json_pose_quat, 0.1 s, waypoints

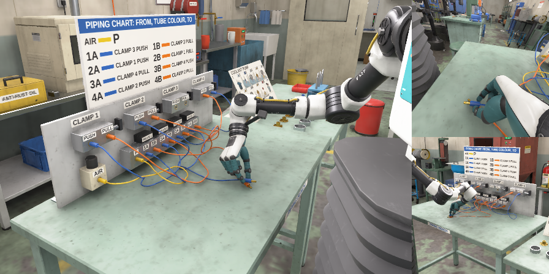R 329 -349 26, -38 29 -88, 60 80 0, 4, tips 16 33 124, 16 59 126, 7 44 67, -10 42 60, -21 41 54. Base. Camera 353 537 528, 10 -92 -38, -99 -11 1
{"arm": {"position": [0.329, -0.349, 0.026], "rotation": [0.235, -0.307, -0.919, -0.078], "gripper": 0.004, "thumb": [0.016, 0.033, 0.124], "index": [0.016, 0.059, 0.126], "middle": [0.007, 0.044, 0.067], "ring": [-0.010, 0.042, 0.060], "little": [-0.021, 0.041, 0.054]}, "base": [0.000, 0.000, 0.000]}

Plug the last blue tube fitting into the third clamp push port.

{"arm": {"position": [0.329, -0.349, 0.025], "index": [0.016, 0.058, 0.125]}}
